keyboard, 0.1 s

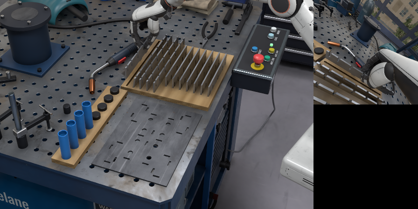R -49 1034 1627, -5 100 2, -93 -5 38, 0, tips 21 56 176, 34 76 178, 9 76 178, -14 60 80, -31 59 72. Base. Camera 1129, 0 63 77, 100 0 0

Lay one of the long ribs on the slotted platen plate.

> d1 r11 s1
